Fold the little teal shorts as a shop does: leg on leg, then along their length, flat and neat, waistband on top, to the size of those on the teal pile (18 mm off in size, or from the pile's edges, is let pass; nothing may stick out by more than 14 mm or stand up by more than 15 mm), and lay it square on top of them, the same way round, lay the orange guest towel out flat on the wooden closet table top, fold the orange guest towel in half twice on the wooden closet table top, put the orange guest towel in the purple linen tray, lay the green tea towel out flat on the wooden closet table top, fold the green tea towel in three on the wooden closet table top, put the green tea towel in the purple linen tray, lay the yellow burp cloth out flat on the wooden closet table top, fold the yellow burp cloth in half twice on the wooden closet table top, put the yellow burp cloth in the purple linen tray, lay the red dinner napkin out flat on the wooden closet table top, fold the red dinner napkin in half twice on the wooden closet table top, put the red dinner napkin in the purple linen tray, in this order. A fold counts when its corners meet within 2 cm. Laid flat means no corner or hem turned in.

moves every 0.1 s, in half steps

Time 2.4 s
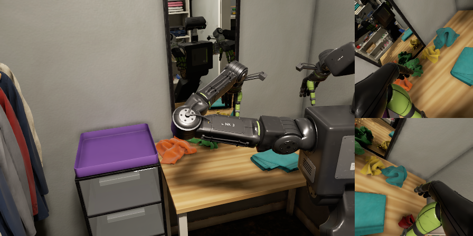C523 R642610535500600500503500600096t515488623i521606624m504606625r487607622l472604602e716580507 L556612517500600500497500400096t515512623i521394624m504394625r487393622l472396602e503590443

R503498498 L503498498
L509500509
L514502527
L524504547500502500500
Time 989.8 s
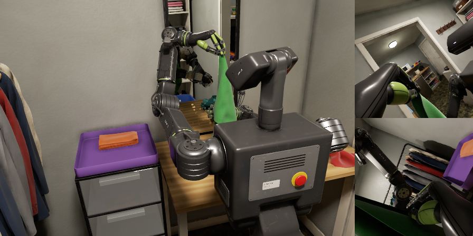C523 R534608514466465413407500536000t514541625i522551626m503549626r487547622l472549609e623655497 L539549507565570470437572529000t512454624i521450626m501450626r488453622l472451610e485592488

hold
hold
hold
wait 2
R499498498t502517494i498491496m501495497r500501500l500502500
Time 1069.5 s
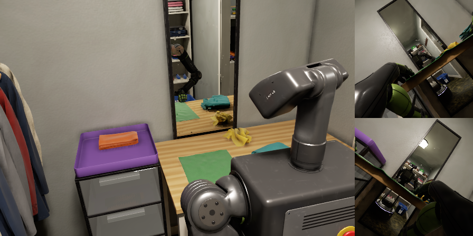C523 R573703476468558575477419553083t515501625i521599626m504598625r488595622l472596607e659671395 L513703464500558582499582442083t515499626i521402625m504401625r487405622l472404607e523678339

Rt500494499i500499500m500500501r500504500l500503499 Lt500506499i500501500m500501500r500496500l500497499e457504492
Rm500499500 Li500499500r500495500e462504496
Le465502496
Lt500504499i499500500e469502498
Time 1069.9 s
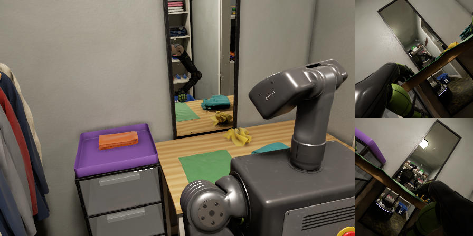C523 R573703476468558575477419553088t515496625i521599625m504599625r488599622l472599605e659671395 L513703464500558582499582442089t515504625i521401625m504400625r487401622l473403606e514679338

Ri501498500 Le472500498
Li499501500m500502501e474500499
Le476500501
Ri500498500 Li500502500e476500501
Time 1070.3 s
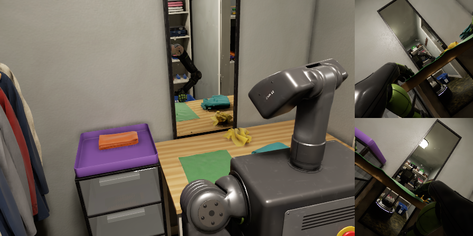C523 R573703476468558575477419554089t515495625i521599625m504599625r488599622l472599605e659671395 L513704464500558582499582442090t515505624i521401625m504400625r487401622l473403606e510679338

Lm500503500e478500501
Le478500501
Ri500498500 Le477500502
Lm500504500e474500502
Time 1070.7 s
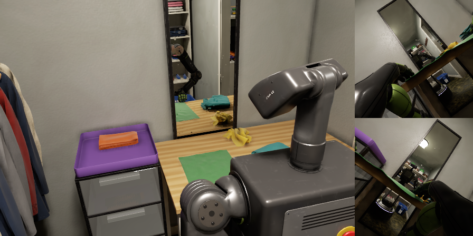C523 R573703476468558575477419553089t515495625i521599625m504599625r488599622l472599605e659671395 L513703464500558581499581442089t515505624i521401625m504400625r487401622l473403606e505679338

Li500502501e474500502
Rt500501500i500497501m500498500l500501499 Lt500499500i500503501r500501500l499499500e472498503
R500502500503498500500r500499500l500499501 L500502500502500499500t500496501i500504501m500502501r500506500l500503502
R499502498507498502500l500502499 L502502496507498500500t500492501i500506500m500503500
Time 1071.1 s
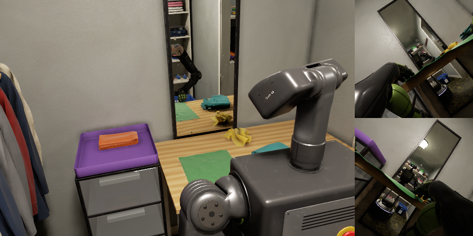C523 R573703476467557575477418553087t515496625i521598625m504598625r488599622l472599605e659671395 L513703464501557582499582443087t515504625i521402625m504401625r487403622l472403606e500679339

R498502497508498504500t500503501i500495501r500493500l500494503 L502502493510498500500t500497500i500502500m500502500
R499500496508498504500t500507501i500493501m500497500 L502502493507500500500t500492501i500505501m500503500e484498502
Rt500503500i500497500m500499500 Lt500504499i500501500m500502500r500496500l499495498e487498502
Rt500506501i500495501m500498501 L500500500502500499500l499495498
